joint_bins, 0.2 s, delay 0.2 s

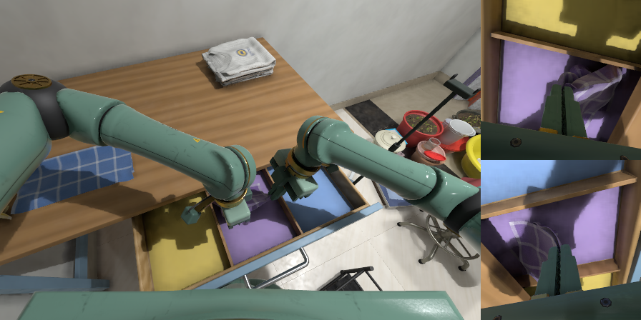R joints 52 37 -61 121 103 -109 -7, 373 -90 798, -12 30 -94, -92 -38 0, 2. L joints 92 15 -108 120 100 -94 70, 327 23 793, 0 1 -100, 92 38 0, 2. Torso joints 254. Base. Head 0 57. Camera 172 0 1275, 54 0 -84, 0 -100 0

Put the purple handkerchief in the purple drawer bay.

119 132 127 132 119 132 125 13 122 122 123 129 117 129 138 8 128 128 128 128 128 128
